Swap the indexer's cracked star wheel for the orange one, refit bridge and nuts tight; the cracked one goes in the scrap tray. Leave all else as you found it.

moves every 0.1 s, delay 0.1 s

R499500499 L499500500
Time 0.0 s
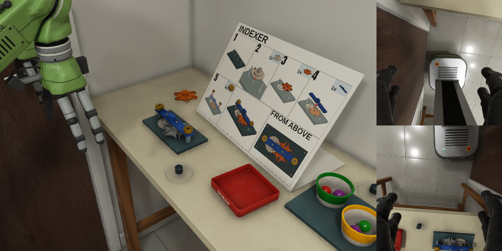C534 R440595390500600499434501575126t518426647i518574647m482574647r482426647e389560340 L398604450501600500566500425126t518574647i518426647m482426647r482574647e333567420

B503497499
R499499500 B509490496
L501499499 B519480493
B528471489
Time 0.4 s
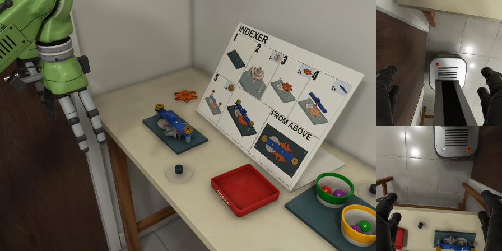C534 R444594389501600499435501576126t518426647i518574647m482574647r482426647e395560339 L402604449502600500565499424126t518574647i518426647m482426647r482574647e339567420

B535462486
B540456484
B543454483
R500500499 B544453483
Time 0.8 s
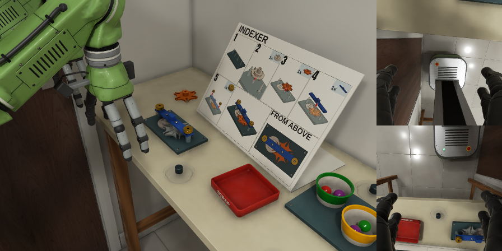C534 R471595381500600499439500579126t518426647i518574647m482574647r482426647e417560334 L432604443501600500562500421126t518574647i518426647m482426647r482574647e365567418

B541455484
B538459485
B531467487
B524475490
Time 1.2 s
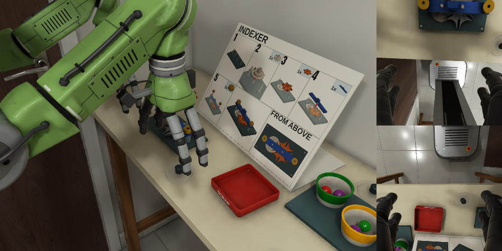C534 R495596373500600500442500582126t518426647i518574647m482574647r482426647e439560328 L459604436500600501558500419126t518574647i518426647m482426647r482574647e390567414

B515484494
hold
hold
R495499503500501499500 L495499502t500499500i500501500m500501500r500499500 B500500500
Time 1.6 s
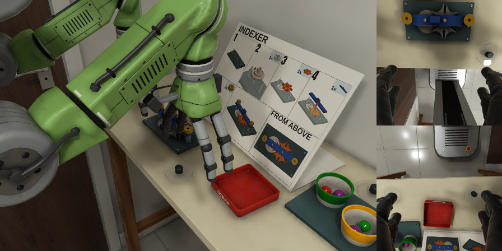C534 R501595371500600499443500582126t518426647i518574647m482574647r482426647e444559327 L465604435501600500557500418126t518574647i518426647m482426647r482574647e396567413

R499503514500508499500t500506500i500494500m500494500r500506500 L498500507500498500500t500494500i500506500m500506500r500494500
R506508528500515500500t500512500i500489500m500489500r500511500 L504503513500496501500t500488500i500512500m500512500r500488500e506497503
R508512539500522500500t500511500i500489500m500489500r500511500 L507505522499493501500t500489500i500512500m500512500r500488500e508493505
R507513546501526500500t500509499i500489499m500489499r500511499 L506505530499492500500t500491500i500511500m500511500r500489500e510492507
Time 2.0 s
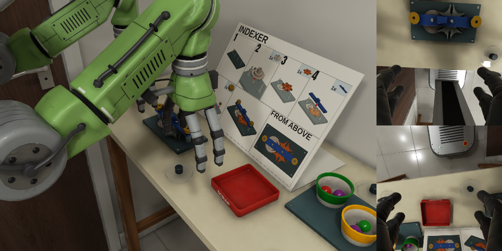C534 R501598381500600499460501592111t518437647i518563647m482563647r482437647e450563332 L465605440500600500562500421110t518563647i518437647m482437647r482563647e399566414

R504514549501528499500t500506500i500489500m500489500r500511500e521509528 L504506534500491500500t500494500i500511500m500511500r500489500e511494509
R501513550501529498500t500505500i500489500m500489500r500511500e511504516 L501507534500490500500t500495500i500511500m500511500r500489500e512496510
R500513550501529498500t500505500i500488500m500488500r500512500e506500512 L500507533500490500500t500495500i500511500m500511500r500489500e513499512
R501513551501529499500t500507500i500489500m500489500r500511500 L500507533500490500500t500493500i500511500m500511500r500489500
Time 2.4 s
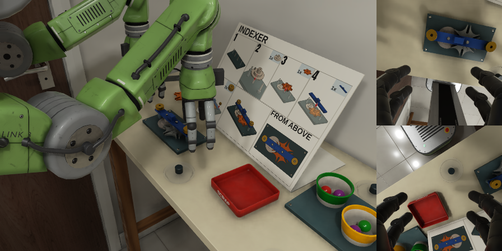C534 R503604402502600498501502600090t518444647i518550647m482550647r482450647e459564344 L467608455499600498572499431090t518556647i518450647m482450647r482550647e404564418

R503512552501529499500t500508500i500489500m500489500r500511500 L502507532500491500500t500492500i500511500m500511500r500489500
R505511551501528498500t500509500i500488500m500488500r500512500 L504506530500491500500t500491500i500512500m500512500r500488500
R504511543502524498500t500509500i500488500m500488500r500512500 L503504524500492500500t500491500i500512500m500512500r500488500
R501509533502519499500t500509500i500488500m500488500r500512500 L501502517501495500500t500491500i500512500m500512500r500488500
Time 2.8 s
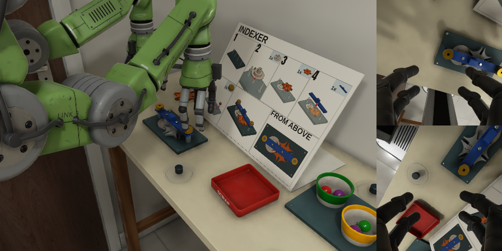C534 R506610423502600497539502592066t518455647i518536647m482536647r482464647e466565361 L469611467499600497581499441066t518545647i518464647m482464647r482536647e410564425

R498505517502511499500t500508500i500489500m500489500r500511500 L498500508t500492500i500511500m500511500r500489500
R498500504t500511500i500495500m500495500r500505500e502508505 L498498501501499500500t500489500i500506500m500506500r500494500e501499501
Rt500512500i500496500m500496500r500504500e501506501 Lt500488500i500504500m500504500r500496500e501500501
R500499498501500500500t500508500i500499500m500499500r500501500 Lt500495499
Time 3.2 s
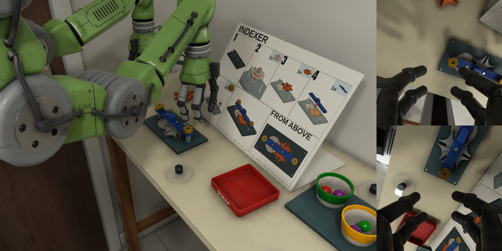C534 R505611428503600498548501588044t518468647i518527647m482527647r482473647e467568364 L468611470499600498582500443043t518532647i518473647m482473647r482527647e410564426

Rt500509498i500482495m500482495r500518495 L501499499t500490497i500517495m500517495r500483495
Rt500502500i500499500m500499500r500501500 Lt500497500i500501500m500501500r500499500
R500500499t500508499i500491498m500491498r500509498 Lt500494499i500507498m500507498r500493498
R497503500500506500500t500500501i500508502m500508502r500492502 L500503498499507500500t500500501i500492502m500492502r500508502
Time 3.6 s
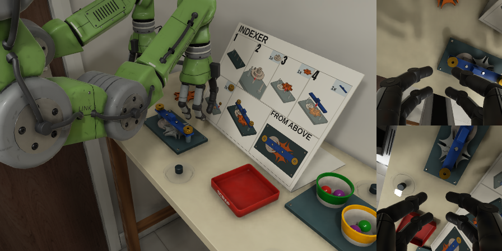C534 R506611428503600498548501588029t518475646i518520646m482520646r482480646e467568364 L469611470499600498582500443030t518525646i518480646m482480646r482520646e411565426

R493510502499515499500 L502508495498518501500
R490518506499526498500 L504515493497530503500t500501501
R488525510498535498500 L506522492497541505500
R488527510498537498500i500501500m500501500r500499500 L507526494497544505500
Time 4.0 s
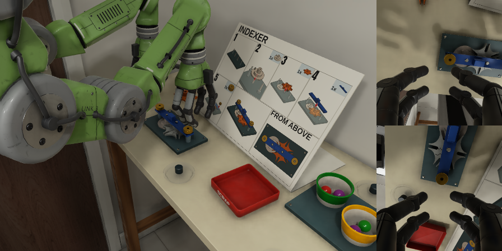C534 R502618431503600495576501566035t518475647i518525647m482525647r482475647e467571367 L470617468493600496552500415035t518525646i518475647m482475647r482525647e413564427

R491526506499532499500 L505528497498541504500
R494522501501524499500 L502525499499532502500
R496516498501516499500 L501519498500521500500
R497509497501510500500 L500511498501511499500
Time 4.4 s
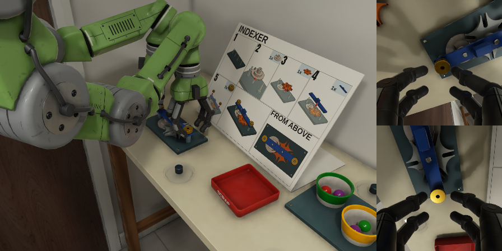C534 R500628433502600492594501533035t518474647i518526647m482526647r482474647e466575368 L472628467486599498507499400035t518525647i518475647m482475647r482525647e416565427

L500504498501505499500
L499500499
hold
hold
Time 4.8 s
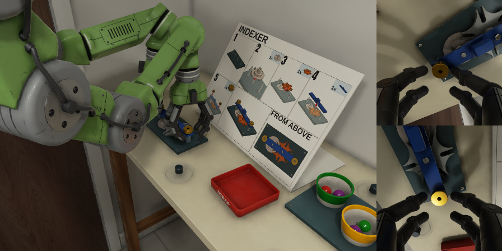C534 R499629433501600493595501530035t518474647i518526647m482526647r482474647e466577368 L472629467487599499503500400035t518525647i518475647m482475647r482525647e416566426

hold
hold
R499498498 L499498498
hold
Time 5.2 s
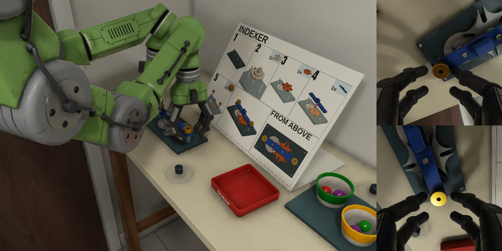C534 R499629433501600493595501530035t518474647i518526647m482526647r482474647e466577368 L472629467487599499503500400035t518525647i518475647m482475647r482525647e415566426

hold
hold
R500499498t500503500i500497500m500497500r500503500 L500499499500499500500t500497500i500503500m500503500r500497500
R500499498500499500500t500509500i500492500m500492500r500508500 L501499498500498500500t500492500i500509500m500509500r500491500
R500499498500497500500t500502499i500497499m500497499r500503499 L501499498500497500500t500498499i500503499m500503499r500497499
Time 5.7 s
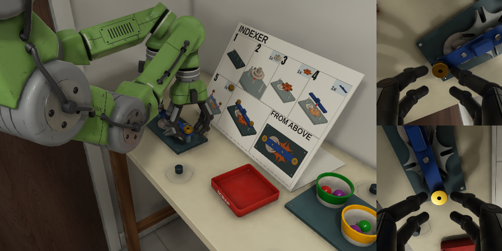C534 R499629433501600493595501530029t518478647i518523647m482523647r482477647e466577367 L472629467487599499504500400029t518522647i518477647m482477647r482523647e416566426

R500499499500493500500t500507498i500490497m500490497r500510497 L500499498500493500500t500493498i500510497m500510497r500490497
R502499500500481499500t500504500i500496500m500496500r500504500 L500499497500481500500t500489496i500516494m500516494r500484494
R503500501500468500500t500503501i500502501 L501499495500468500500t500485495i500521492m500520492r500480492
R504500503500454500500t500497501m500498502r500502502 L502498494500455500500m500515494r500485494
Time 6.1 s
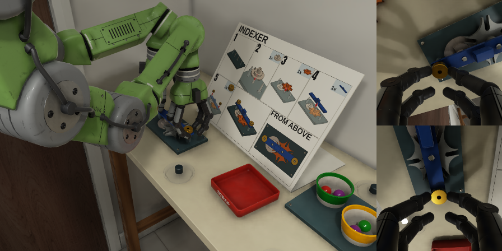C534 R500629433504600493584501555023t519481647i518520647m482517646r482483646e466577367 L472629466488599496531500405021t518519646i518482645m482493642r482507642e416566427

R505500505500445500500t500504498i500492497m500495498r500505498 L503498493500445500500t500485495i500520492
R504499506500441500500t500511495i500483494m500487494r500512494 L505498494500440500500
R502499506500439500500t500517494i500476491m500481491r500519491 L506498495500439500500
R500499507500439500500t500516494 L507499497501439500500
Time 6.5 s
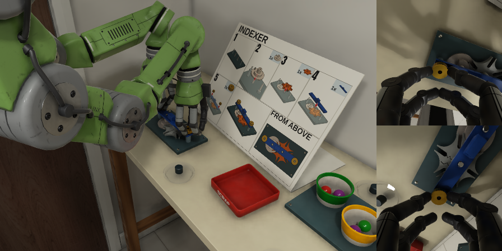C534 R502629435507600498515501599020t519483646i518519646m482506642r482493642e466576367 L475629463495599487591500459020t518519646i518483645m482494641r482506641e415571427

R498498507501439500500m500491496r500510496 L507499498501439500500
R496499507501440500500 L507498500500440500500
R495499506500439500500 L507498501500439500500
R493499505500439500500 L506498503500439500500
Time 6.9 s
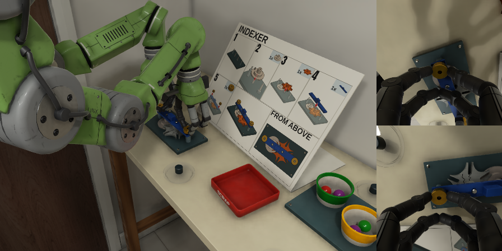C534 R501629439506600504433501574020t519483646i518518646m482506642r482494642e465575366 L479629463506599488589500545020t518518646i518482646m482494641r482506641e413577426

R492499504500439500500 L506499504500439500500
R492499501500440500500 L504499505500440500500
R491500499500440500500 L503499506501439500500
R491500498501440500500 L501499506500439500500
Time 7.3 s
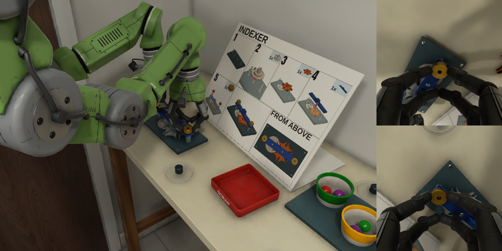C534 R498629440500600507400501495020t519482646i518518646m482506642r482494642e465573366 L482629466513599497522500598020t518518646i518482646m482494641r482506641e411581424

R491499496500439500500 L499499506500439500500
R492499494500439500500 L497499506500439500500
R493499493500439500500 L495499506500439500500
R494499491500439500500 L494499505500439500500
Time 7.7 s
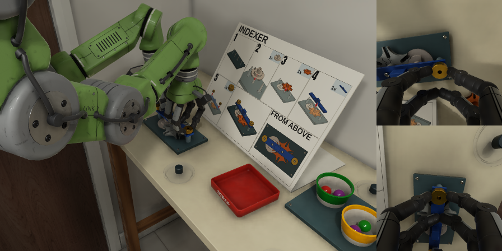C534 R495629439495600505441501419020t519482646i518518646m482506642r482494642e465571366 L481629470510599508438500579020t518518646i518482646m482494641r482506641e410583423

R496499490500439500500 L492499504500439500500
R498499490500439500500 L492499502500439500500
R500499491500440500500 L491499500500439500500
R502498491500439500500 L491499498500439500500
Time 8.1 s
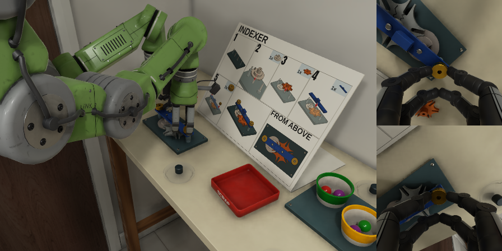C534 R494629436493600499525501403019t519482646i518518646m482506642r482494642e466567366 L477629472500599513400500501020t518518646i518482646m482494641r482506641e412584424

R503498492500439500500 L492499497500440500500
R505499493500440500500 L493499495500440500500
R506499494500440500500 L494499494500440500500
R507499496500439500500 L495499493500439500500
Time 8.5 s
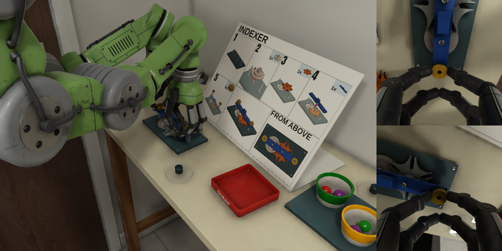C534 R496629433496600494591501458020t519482646i518518646m482506642r482494642e466564367 L473629470490599509436500423020t518518646i518482646m482494641r482506641e416583425

R507499497500443500500 L496499492500443500500
R504499498500464500500 L498499495500464500500
R501499498500486499500
L499499499500498500500
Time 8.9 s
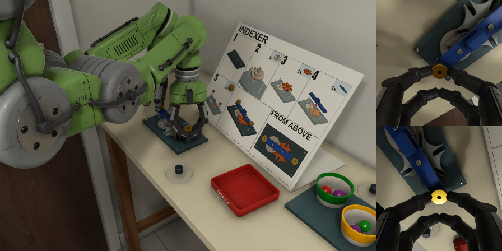C534 R499628432500600493599501512020t519483646i518518646m482506642r482494642e465562367 L472629468487599502485500401020t518518646i518483646m482494641r482506641e417583427

R499499499500500500500 Li499520492
Li499520492
Li499520492
Rt500511496i501483493m500493497r500507497 Lt500489496i499515495m500506498r500494498
R499499499500502500500t500504499i500494498m500498499r500502499 L500499499500503500500t500496499i500505499m500502500r500498500
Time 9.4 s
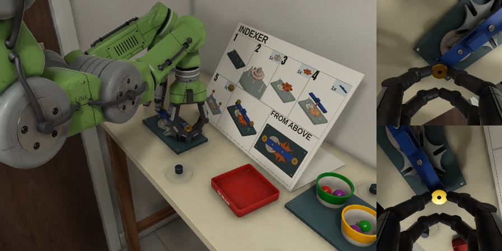C534 R499628432500600492599501512020t519483646i518518646m482506642r482494642e466562367 L472629468487599502485500401020t518518646i518482646m482494641r482506641e417583427

R498499499500507500500t500499500i500501500m500501500r500499500 L500499500500507500500t500501500i500499500m500499500r500501500
R497499499500520500500t500499500i500501500m500501500r500499500 L500500501500520500500t500501500
R495499499500534500500t500498500i500501500m500502500r500498500 L501500503500534500500t500502499i500499499m500498499r500502499
R493499500500547500500t500498500i500502500m500502500r500498500 L503499504500547500500t500502500i500498500m500498500r500502500
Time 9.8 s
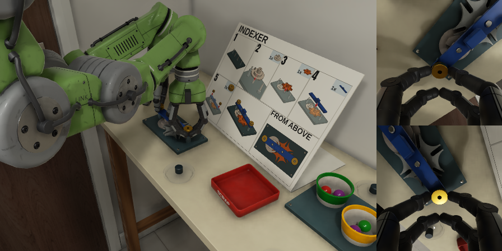C534 R498628432499600492600501492024t519481647i518520647m482508642r482493642e466563367 L472629469487599504465499406024t518520647i518480646m482493642r482507642e417583426

R492499502500556500500t500494500i500505500m500508501r500492501 L504499505500556499500t500505500i500495500m500491502r500509502
R493499503500560500500t500494500i500506500m500513503r500487503 L505499504500560499500i500494500m500488503r500512503
R494499505500560500500t500496500i500503500m500513503r500487503 L506499503500560500500i500496501m500487504r500513504
R495500506500561500500m500510503r500490503 L507499501500560500500m500490503r500510503
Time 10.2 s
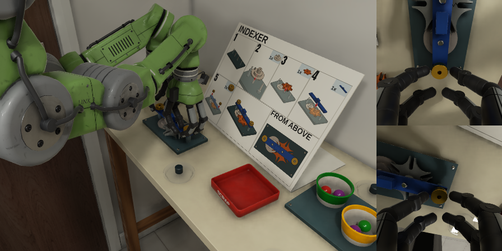C534 R495628434494600495562500422035t519475647i518525647m482517644r482483644e466566367 L475629471495599511408500461034t518525647i518475646m482483644r482516644e414584424

R497500507500561500500m500506502r500494502 L507499499500560500500
R499499508500561499500r500496501 L507500498500561500500m500496501r500504501
R500499508500560499500m500502500 L507499497500560499500
R502499507501560500500 L505499495500560499500
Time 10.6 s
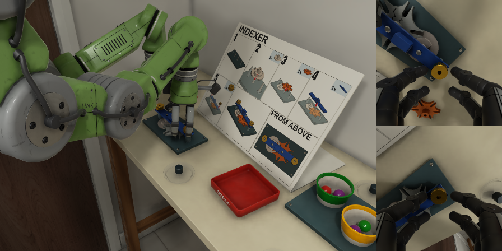C534 R494628437493600502479500402035t519474647i518526647m482524647r482476647e466570367 L479629471505599511412500547035t518525647i518474647m482476646r482524646e411584424

R504499506501560500500m500501500 L504499494501560499500
R506500504500560500500 L502500492500560500500
R506500503500561500500e501505501 L502499491500560500500e501491503
R508499501500561500500e500503499 L500499491500560500500e501494502
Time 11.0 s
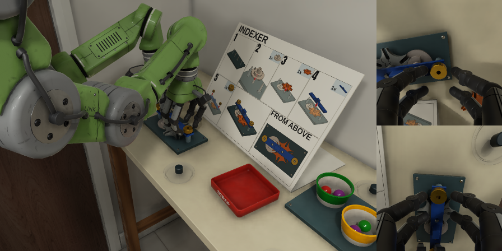C534 R497628440497600507411500454035t519474647i518526647m482525647r482475647e466574366 L481629468512599502480500598035t518525647i518474647m482475646r482525646e410582424

R508499499500560500500 L498499491500561500500
R508500497500560500500 L496500492500561500500
R508499497500561500500 L495499493500561500500
R507500495500561500500 L494500494500560500500
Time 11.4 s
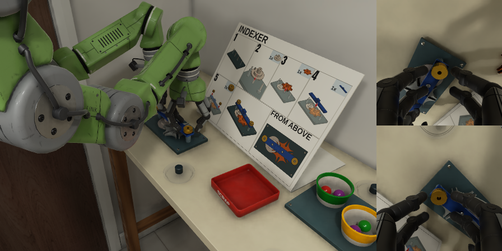C534 R500628440503600506408500540035t519474647i518526647m482525647r482475647e466575366 L480629464510599492563500577035t518525647i518474647m482475646r482525646e412579426

R506500494500561499500 L493499495500560499500
R504500492500560499500 L492499497500561499500
R502499491500560500500 L492499498500561500500
R500499491500561500500 L492499500500561500500
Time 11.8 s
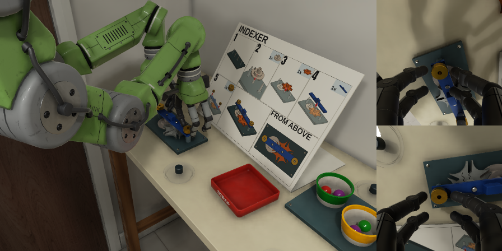C534 R502629437508600501473501596035t519474647i518526647m482525647r482475647e465576367 L477629463500599487600500500035t518525647i518474647m482475646r482525646e415574427

R499498491500561500500 L493499502500561500500
R497498491500560500500 L494499503500561500500
R496499491500560500500 L494499504501560500500
R494500493500561500500e501502502 L495499505501560500500e501484497
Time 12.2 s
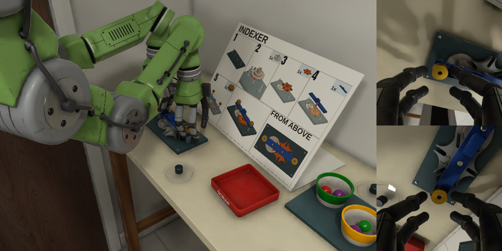C534 R501628434506600495557501582035t519474647i518526647m482525647r482475647e466577367 L473629464490599491563500423035t518525647i518474647m482475646r482525646e416569427

R493500495500557500500 L497499505500557500500
R495500496500536500500 L499499503500536500500
L499499501500513500500
hold
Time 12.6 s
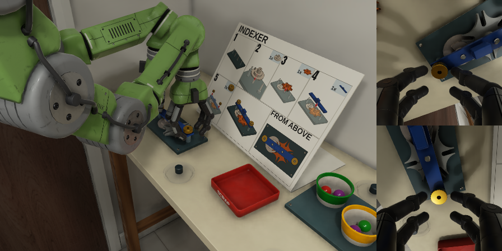C534 R499628432502600493595501530035t519474647i518526647m482525647r482475647e466578368 L472629467487599499504500400035t518525647i518474647m482475646r482525646e416565426

L500499499500500500500
R499499499500500500500
hold
Rt500503500i500497500m500497500r500503500 Lt500497500i500504500m500502500r500498500
R500500499500499500500t500509500i500491500m500492500r500508500 L499499499t500492500i500506500m500508500r500492500
